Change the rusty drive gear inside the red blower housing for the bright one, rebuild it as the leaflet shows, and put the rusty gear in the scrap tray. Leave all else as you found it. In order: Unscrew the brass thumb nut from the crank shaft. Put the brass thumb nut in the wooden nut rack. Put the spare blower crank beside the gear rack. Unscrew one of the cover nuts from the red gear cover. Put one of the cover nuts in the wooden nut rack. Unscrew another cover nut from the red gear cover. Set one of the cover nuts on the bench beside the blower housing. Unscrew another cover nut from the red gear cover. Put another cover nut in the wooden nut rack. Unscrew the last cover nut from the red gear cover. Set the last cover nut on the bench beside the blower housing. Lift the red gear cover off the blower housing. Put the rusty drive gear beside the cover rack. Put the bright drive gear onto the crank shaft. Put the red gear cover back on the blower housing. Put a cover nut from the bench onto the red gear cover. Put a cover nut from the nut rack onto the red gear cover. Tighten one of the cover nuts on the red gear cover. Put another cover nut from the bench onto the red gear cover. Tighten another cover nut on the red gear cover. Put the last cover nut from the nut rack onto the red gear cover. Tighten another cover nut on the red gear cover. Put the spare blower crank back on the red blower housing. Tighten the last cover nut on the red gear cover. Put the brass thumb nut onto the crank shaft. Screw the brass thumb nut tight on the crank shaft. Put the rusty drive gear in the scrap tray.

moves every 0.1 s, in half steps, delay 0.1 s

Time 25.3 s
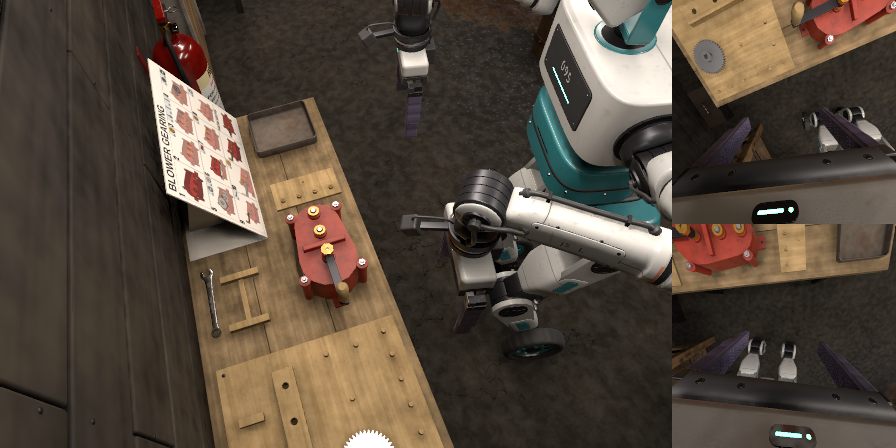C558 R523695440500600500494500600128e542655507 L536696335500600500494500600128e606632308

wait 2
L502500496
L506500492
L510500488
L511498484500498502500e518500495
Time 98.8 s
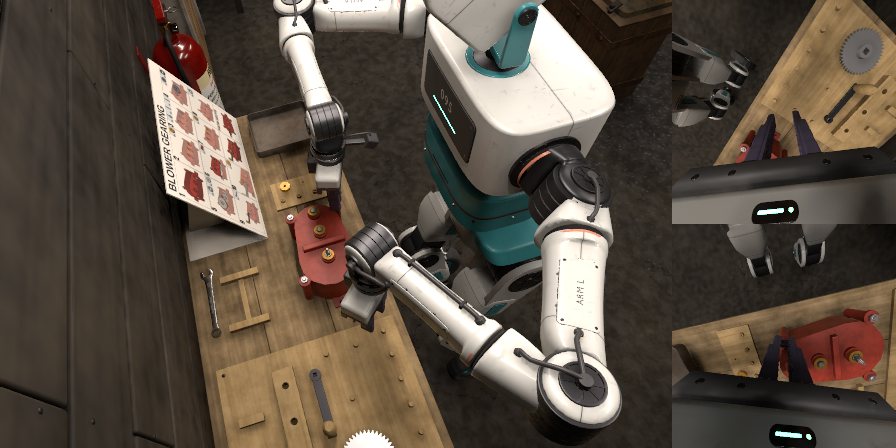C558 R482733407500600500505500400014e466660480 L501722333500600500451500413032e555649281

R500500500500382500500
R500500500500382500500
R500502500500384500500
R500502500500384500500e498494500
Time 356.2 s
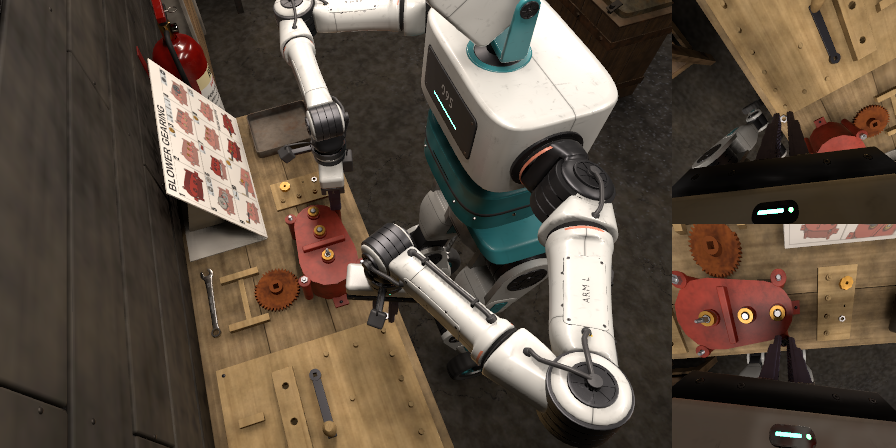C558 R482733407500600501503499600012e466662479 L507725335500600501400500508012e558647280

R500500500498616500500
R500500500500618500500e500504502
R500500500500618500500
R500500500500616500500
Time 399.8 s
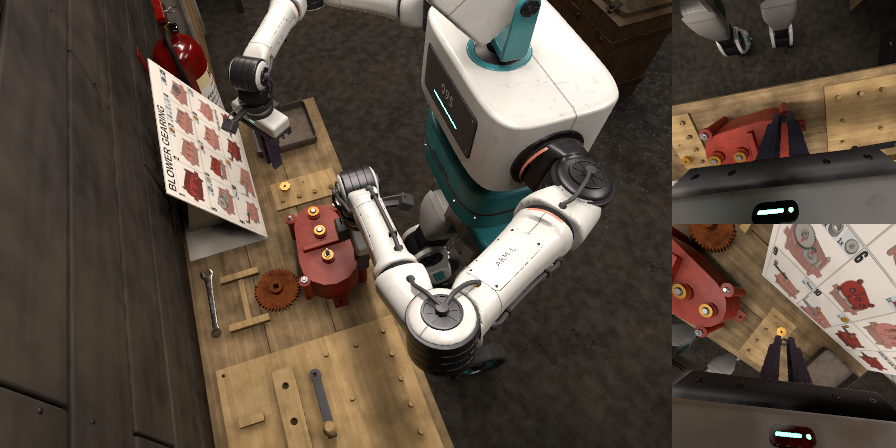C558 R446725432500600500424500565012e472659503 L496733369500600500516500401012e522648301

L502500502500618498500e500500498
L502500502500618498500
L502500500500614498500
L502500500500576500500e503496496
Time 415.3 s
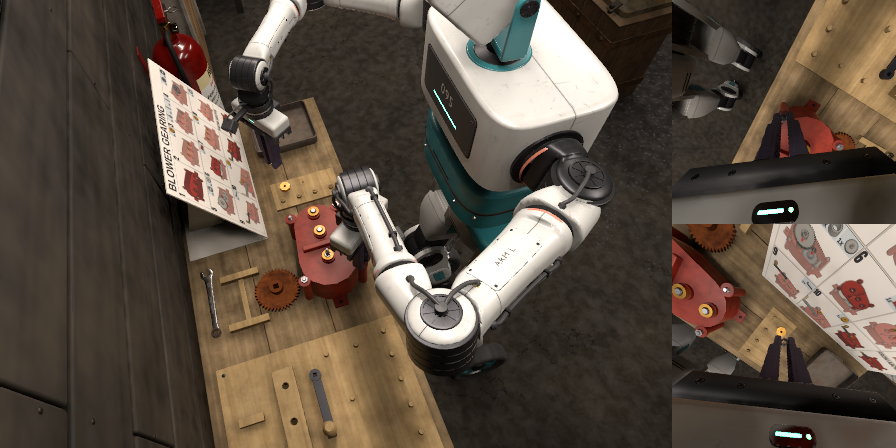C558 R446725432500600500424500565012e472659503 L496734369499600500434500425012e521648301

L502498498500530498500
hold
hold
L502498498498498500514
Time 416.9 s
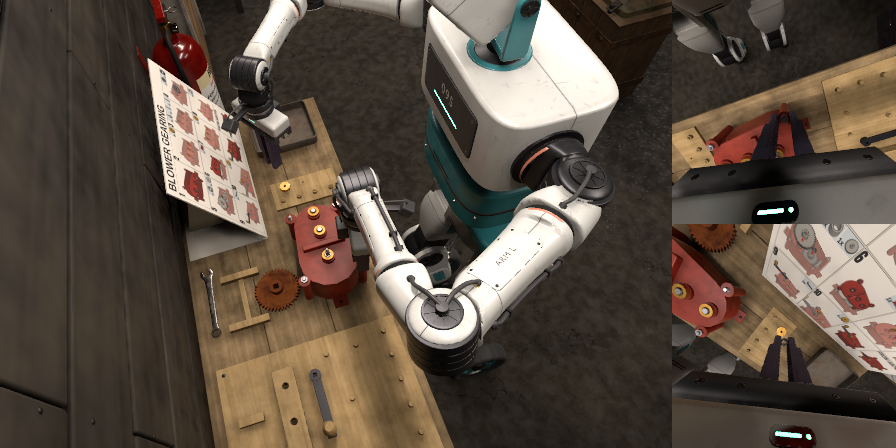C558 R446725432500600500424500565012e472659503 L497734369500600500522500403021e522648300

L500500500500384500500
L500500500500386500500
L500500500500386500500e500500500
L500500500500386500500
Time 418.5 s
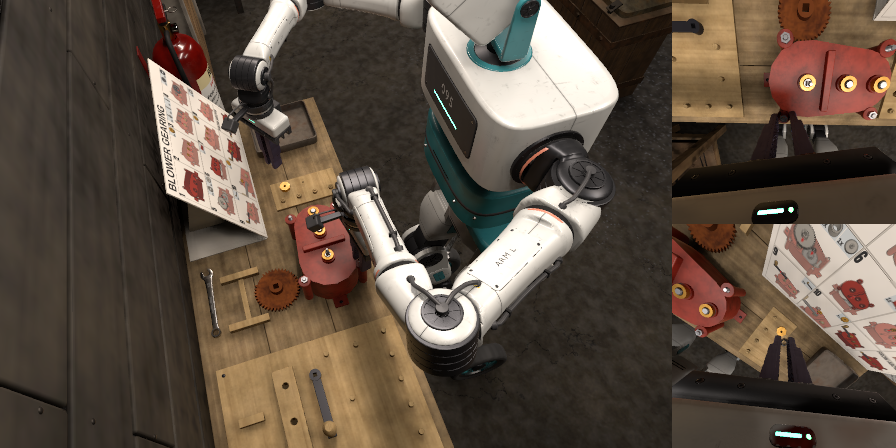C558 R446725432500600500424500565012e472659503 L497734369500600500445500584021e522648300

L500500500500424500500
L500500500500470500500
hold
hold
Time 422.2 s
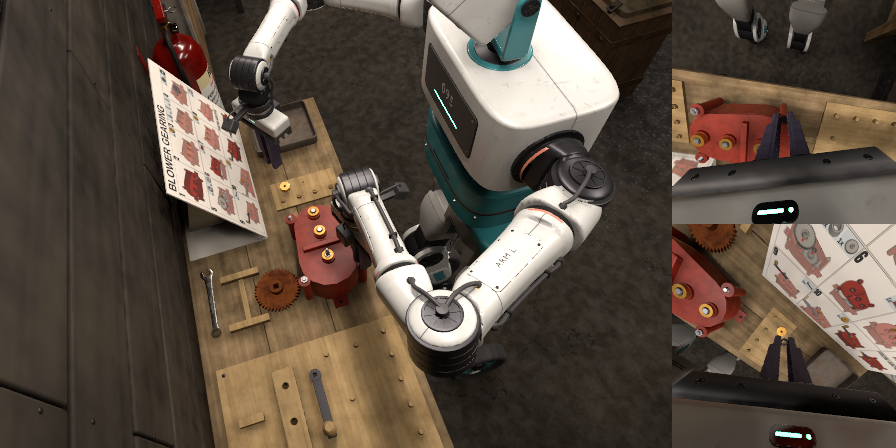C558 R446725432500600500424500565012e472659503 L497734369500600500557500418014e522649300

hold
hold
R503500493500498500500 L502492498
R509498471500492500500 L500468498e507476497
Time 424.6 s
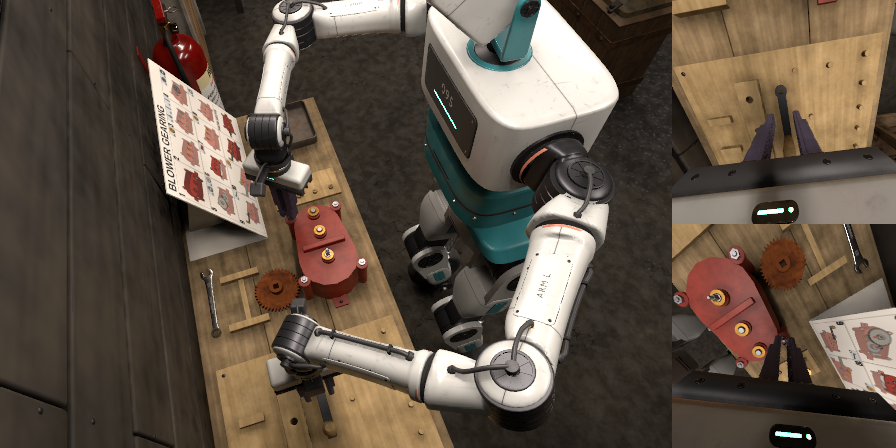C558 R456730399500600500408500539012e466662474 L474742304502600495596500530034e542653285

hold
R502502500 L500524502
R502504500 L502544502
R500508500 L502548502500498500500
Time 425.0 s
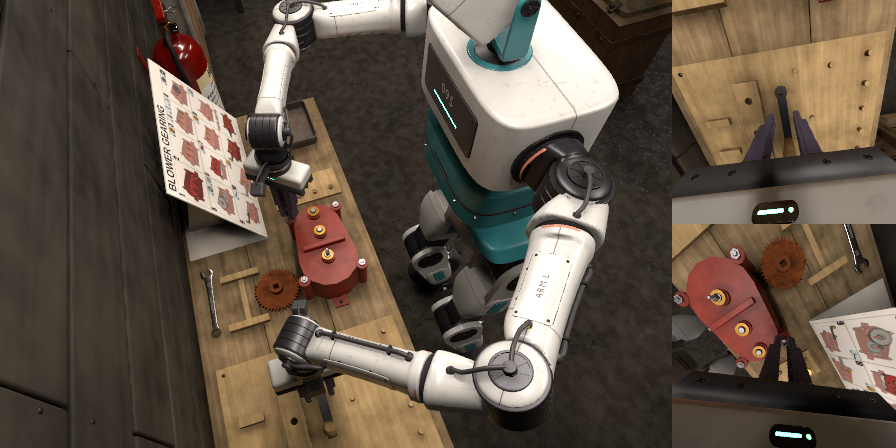C558 R457730399500600500408500539012e466662474 L474746304502600495596500529034e541654286

R500510500 L500538502
R500510500 L498522500
R500508498500508500500 L500506500
R500506500502548498500
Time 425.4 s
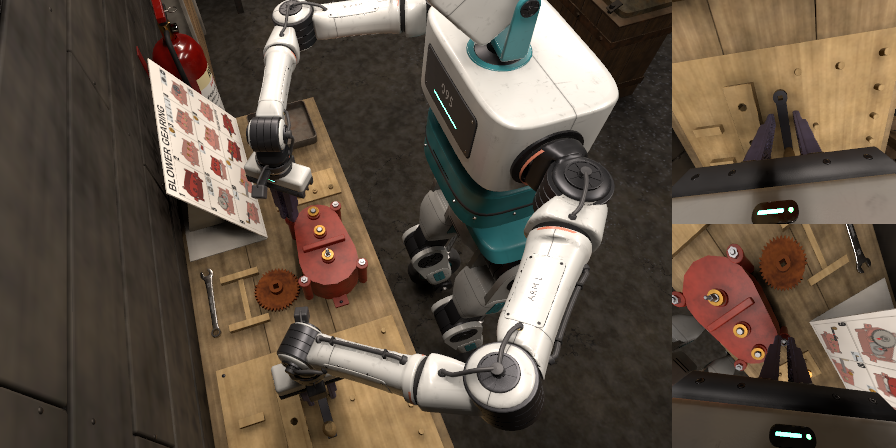C558 R457732399500600499408500540012e466663474 L474752304502600495595500530034e540658286

R500502500500592500500e500500500
R500502500500612500500
R500502500500616500500
R500502500500616500500
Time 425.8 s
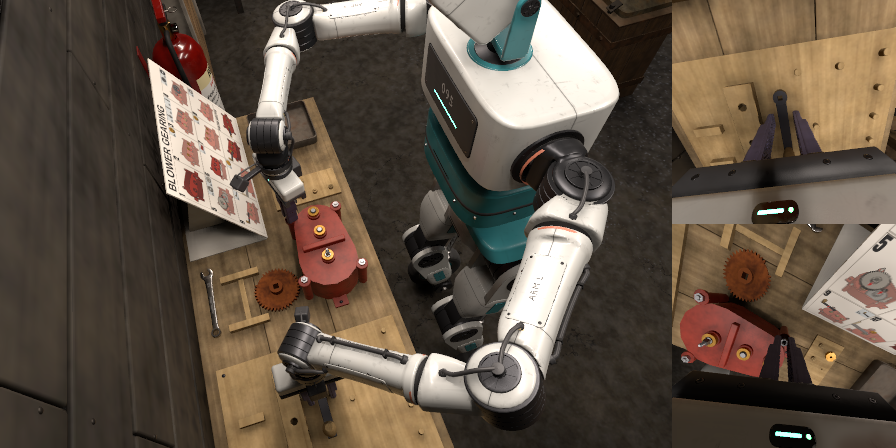C558 R457732399500600500453500588012e466663473 L474752305501600495595500530034e540657286

R500502500500616500500
R500502500500616500500
R500502500500616500500
R500504500500616500500
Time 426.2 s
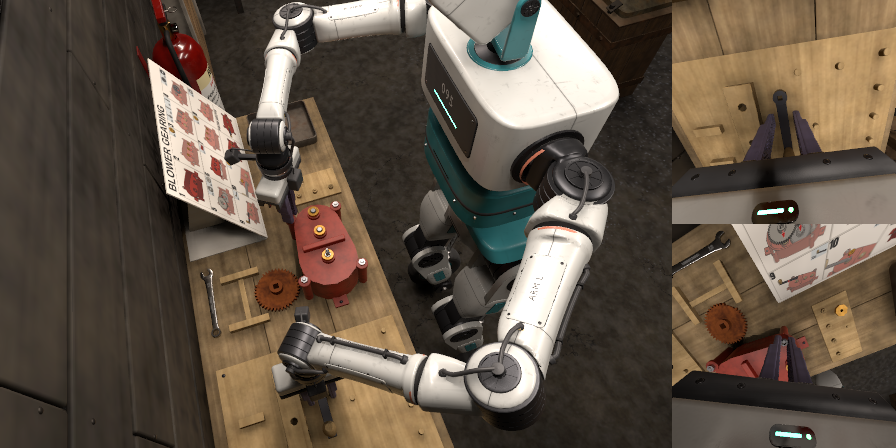C558 R457732398500600500538500592012e466665473 L474752305501600495595500530034e540657286

R500504500500616500500
R500504500500616500500
R500504502500616500500
R500504502500616500500e500500502
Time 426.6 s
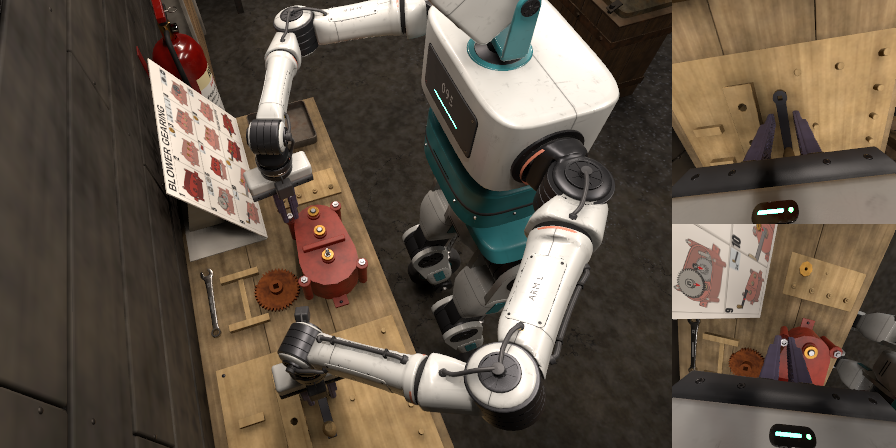C558 R457732398500600500596500529012e466666473 L474752305501600495595500530034e540657286

R502504502500616500500 Le496496501
R502504502500616500500
R502504502500616500500
R502504500500616500500
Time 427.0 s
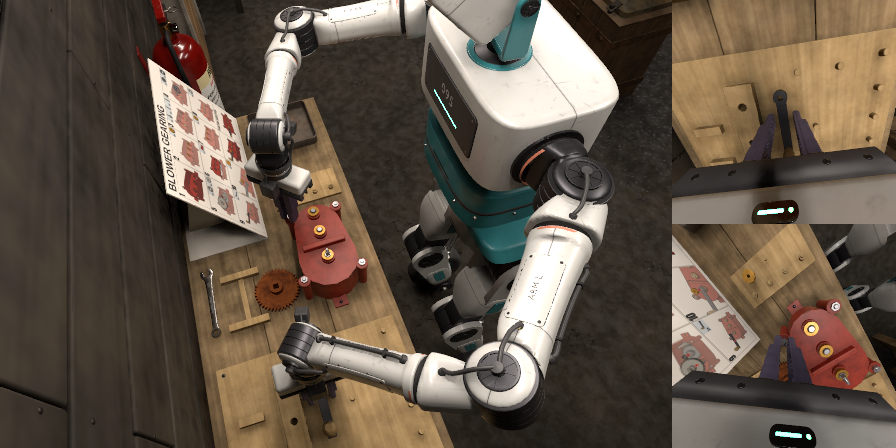C558 R456732398500600500583500445012e466666473 L474752305501600495595500530034e540657286

R502504500500616500500
R502504500500616500500
R502504500500616500500
R502504500500616500500
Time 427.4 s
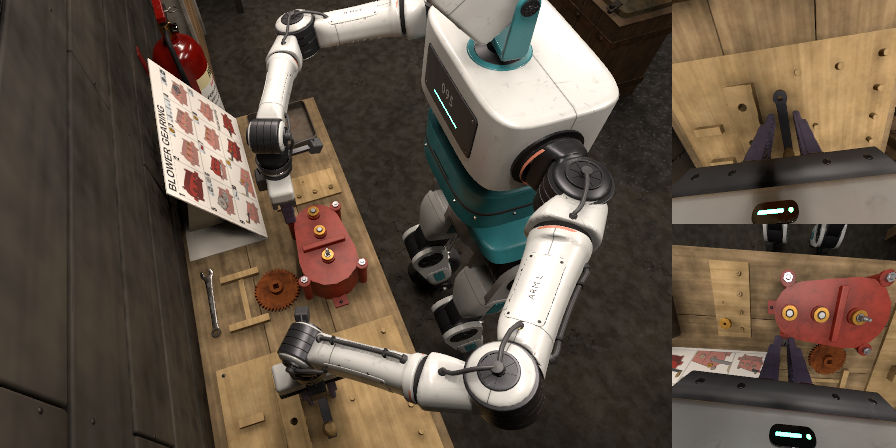C558 R456732399500600500511500401012e466669473 L474752305501600495595500530034e540657286

R502504500500616498500
R502504500500616498500
R502504500500616500500
R502504500500616500500
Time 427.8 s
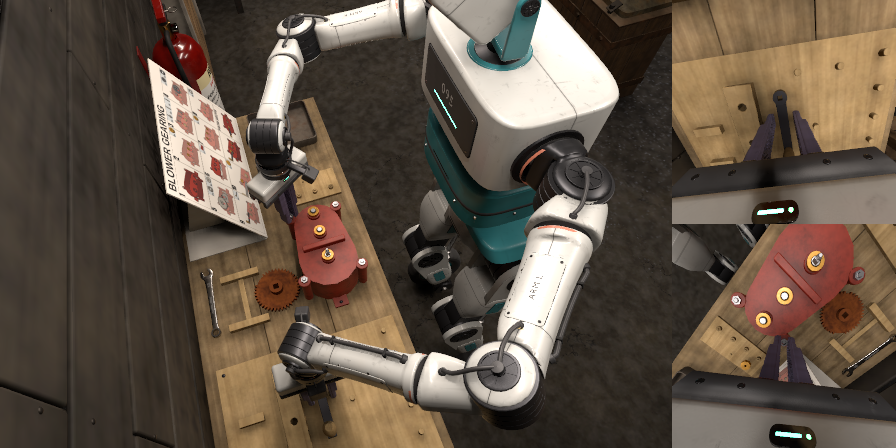C558 R456732399500600500430500429012e467671473 L474752305501600495595500530034e540657286

R502504500500608500500
R502504498500566498500
R502502498500522498500
hold
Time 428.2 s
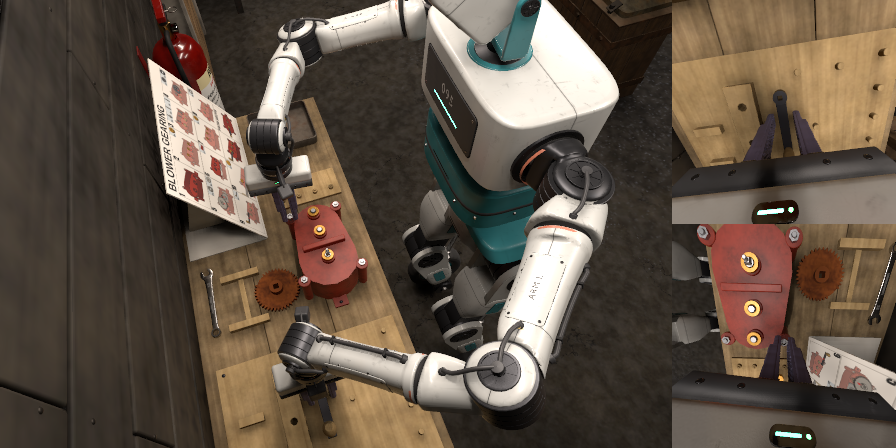C558 R456732399500600500401500483012e467673472 L474752305501600495595500530034e540657286

hold
R502502498500500500514 L500500500500500500466
R502502498500500500509
hold
hold
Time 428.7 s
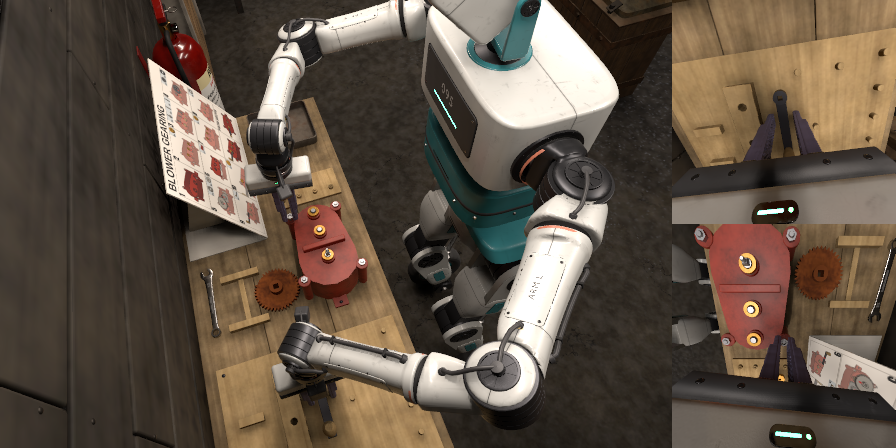C558 R456732399500600500401500484012e467673472 L474752305501600495595500530034e540657286

hold
R500502500
R500500500500490500500 L500498500
R498500502500450500500 L500480500
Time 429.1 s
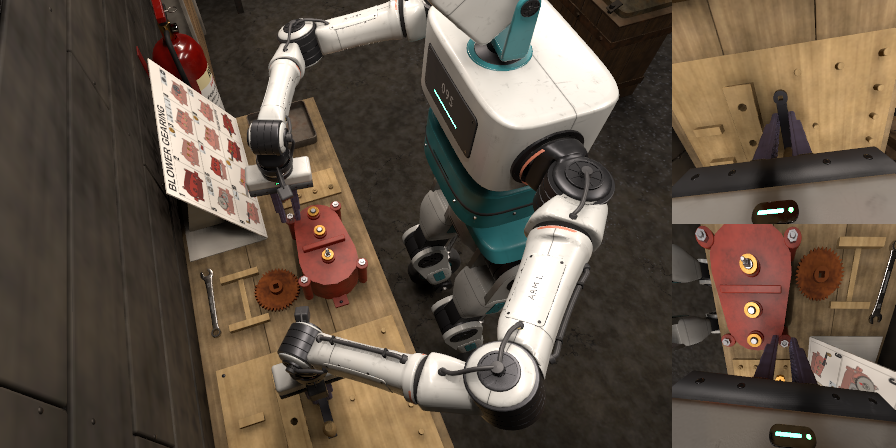C558 R457733398500600500401500484021e467673472 L474752305501600495595500530017e540657286

R498500500498408500500 L502456498
R500498500498388500500 L512434500
R500498500500382500500 L526420501
R500500500500382500500 L540418501500502498500e544464484
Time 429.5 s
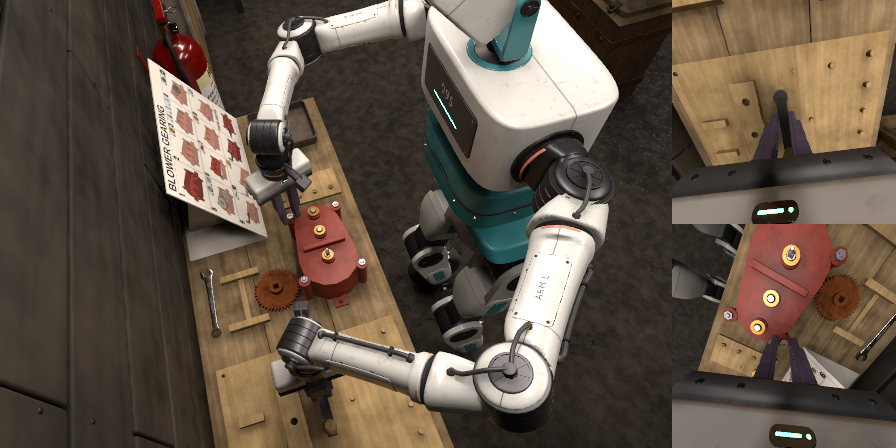C558 R457733398500600500427500432021e467672473 L475744304501600495595501530017e543654285

R502500500500384500500 L546424503
R500500502500384500500 L542434502
R500500500500384500500 L536446501
R500500500498384500500 L528458501500502498500
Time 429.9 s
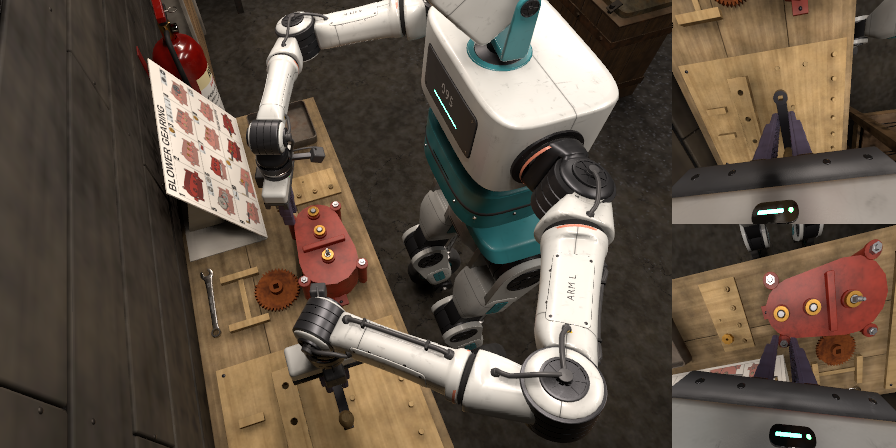C558 R457733399500600500506500400021e466669473 L484727305501600495596501529017e553648281

R500500500498382500500 L522470500
R500500500500382500500 L512484500
R500500500500384500500
R500500500500384500500
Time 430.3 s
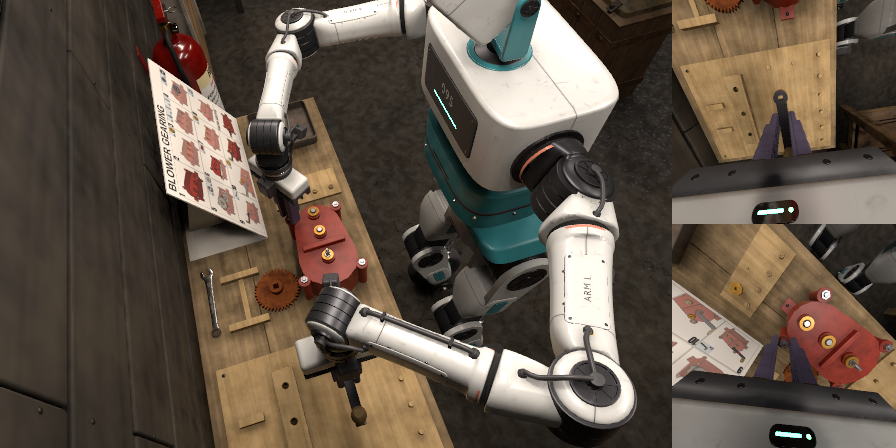C558 R457733399500600500582500442021e466667473 L489720305502600495596500529017e558646280

R500500500500382500500
R500500500498382500500
R500500500498384500500
R500500500500384500500
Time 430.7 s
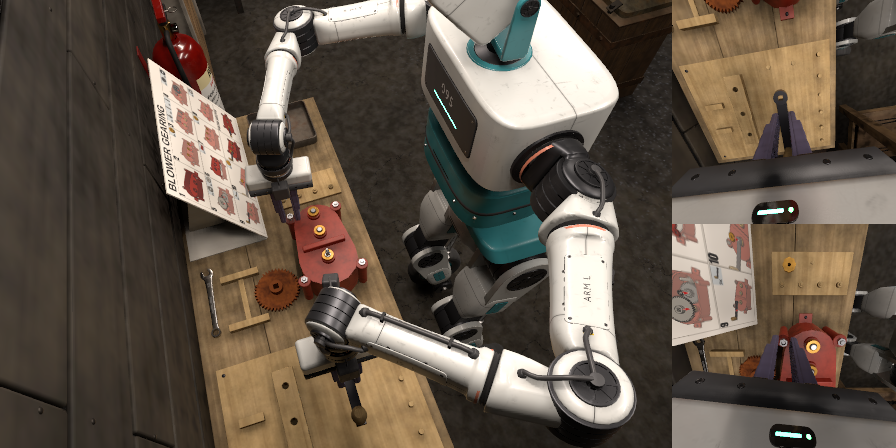C558 R457733398500600500596500527021e466666473 L489720305502600495596500529017e558646280

R500500500500384500500
R500500500500384500500
R500500500500382500500
R500500500500382500500
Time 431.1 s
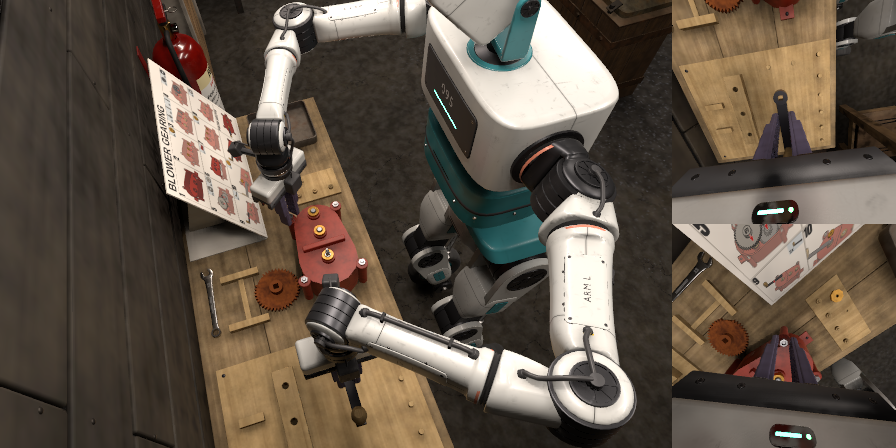C558 R457733399500600500541500591021e466665473 L489721305502600495596500529017e558646280

R500500500500384500500
R500500500500384500500
R500500500500384500500
R500500500500382500500
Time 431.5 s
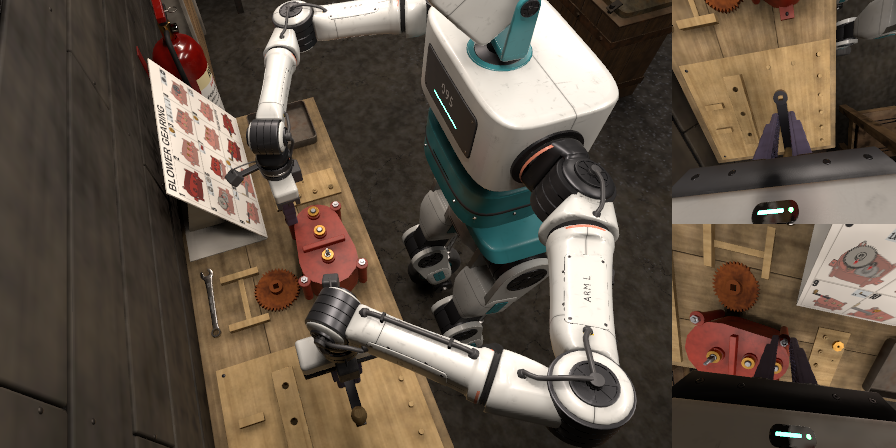C558 R457733399500600500455500589021e466663473 L489721305502600495596500529017e558646280

R500500500500390500500
R500500500500432500500
hold
hold
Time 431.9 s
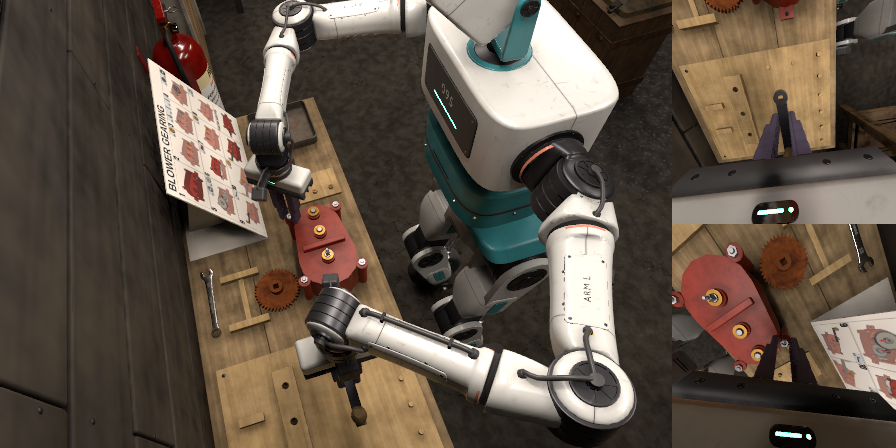C558 R457733398501600500407501536021e466663473 L489721305502600495596500529017e558646280

hold
R500500500500500502479
hold
R500500502500500500500
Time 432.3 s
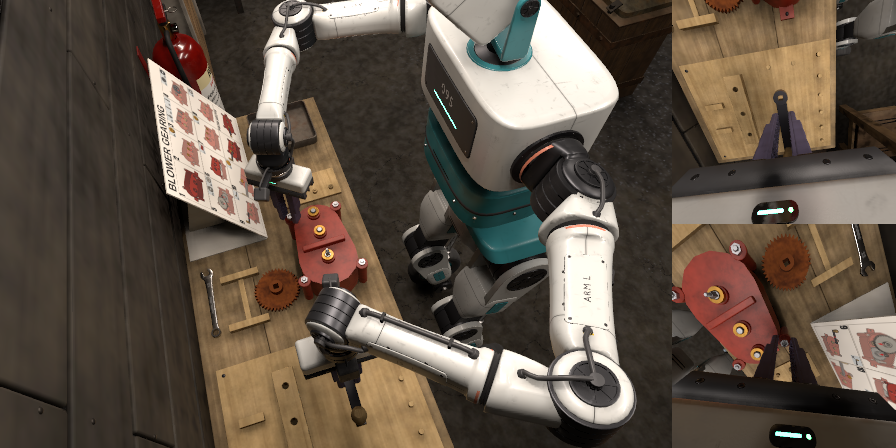C558 R457733398500600500406500535021e466663473 L489721305502600495596500529017e558646280

hold
hold
hold
R502500500500526500500
R502500500500574500500
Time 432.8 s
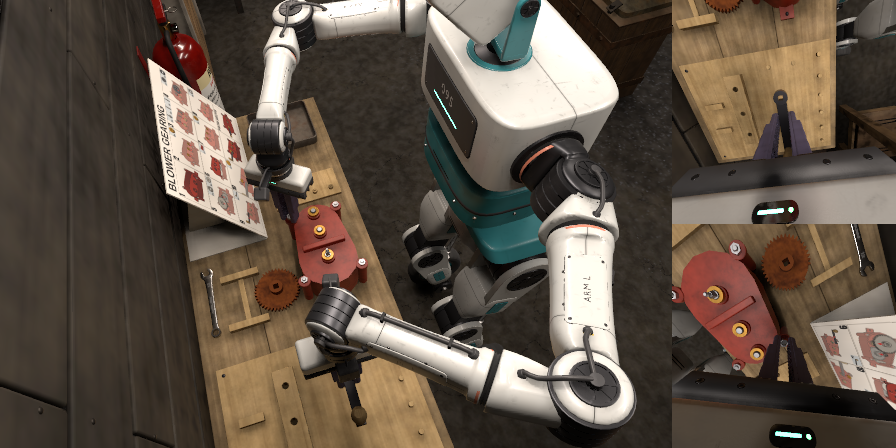C558 R456733399500600500406500535014e466663473 L489721305502600495596500529017e558646280

R502500500500606498500
R500500500500616498500
R500500500500616500500
R500500500500616500500
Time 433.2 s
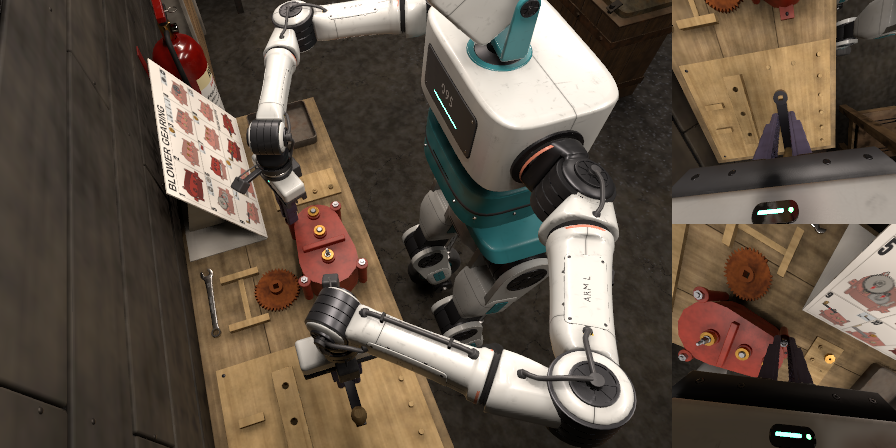C558 R456733399500600500451500587014e466664473 L489721305502600495596500529017e558646280

R502498500500618500500
R502498500500618500500
R500498500500618500500
R500498500500618500500
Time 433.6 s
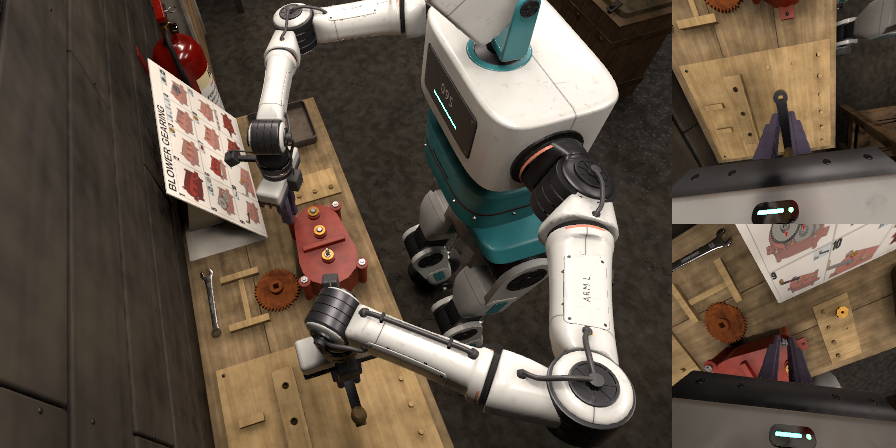C558 R456733399500600500536500593014e466665473 L489721305502600495596500529017e558646280

R500498500500616500500
R500498500500616500500
R500498500500618500500
R500498500500618500500e500502500
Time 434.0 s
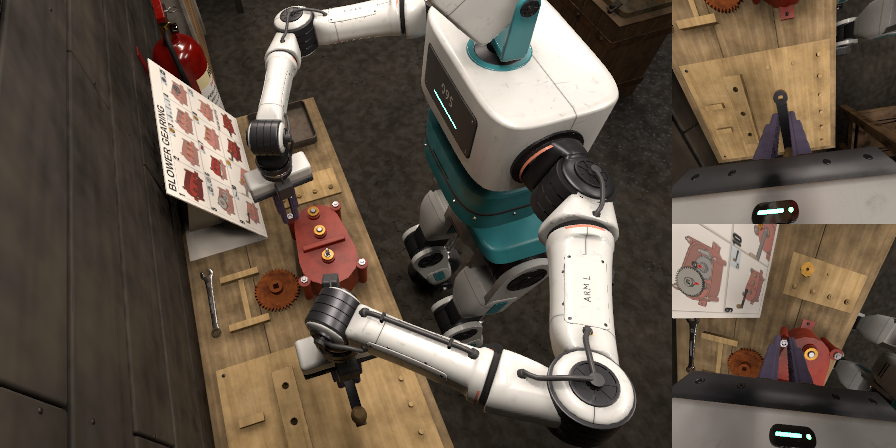C558 R456733399500600500595500531014e466667473 L489721305502600495596500529017e558646280

R500498500500618502500
R500498500500616502500
R500498500500616500500
R500498500500618500500
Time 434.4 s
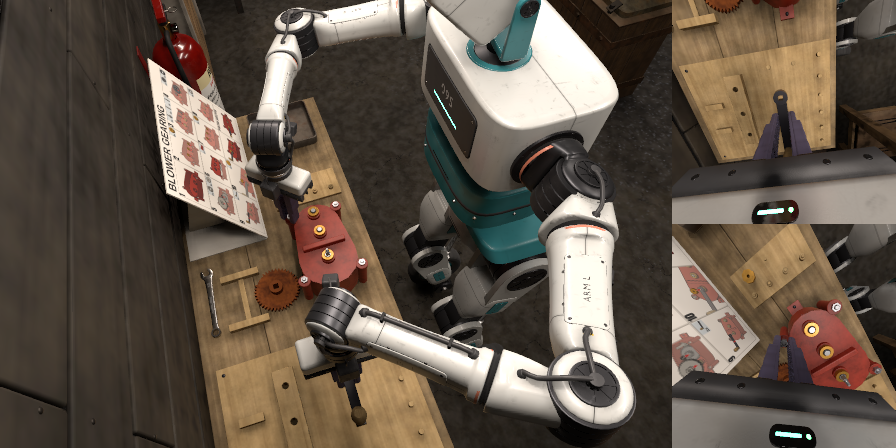C558 R456733399500600500584500445014e466668473 L489721305502600495596500529017e558646280

R500498500500618500500
R500498500500616500500
R500498500500616502500
R500498500500618502500
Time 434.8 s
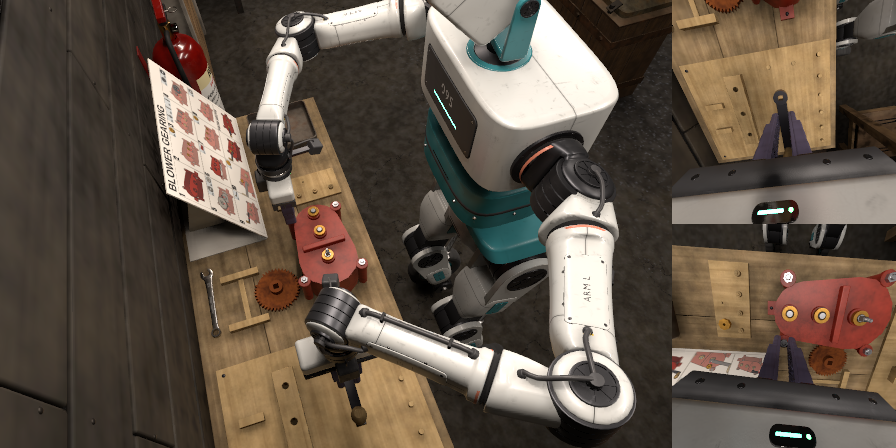C558 R456733399500600500511500401014e467670473 L489721305502600495596500529017e558646280

R500498500500618500500
R500498500500618500500
R500498500500618500500
R500498500500616500500
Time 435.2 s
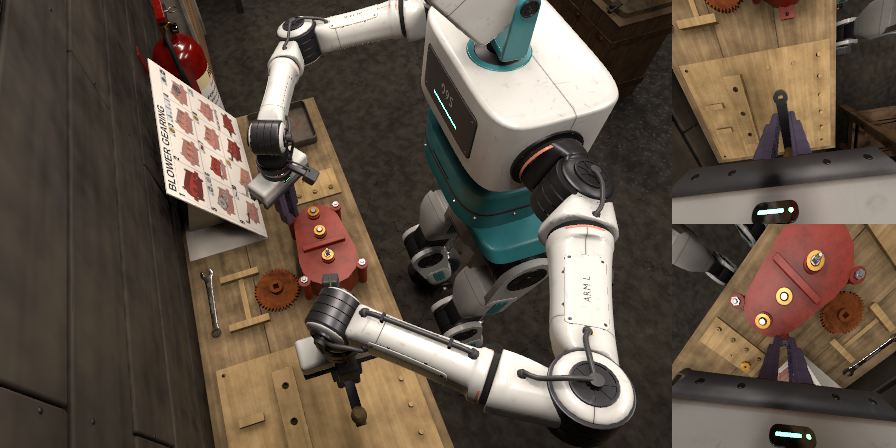C558 R456733399500600500429500429014e467672473 L489721305502600495596500529017e558646280

R500498500500590500500
R500498500500544500500
hold
hold
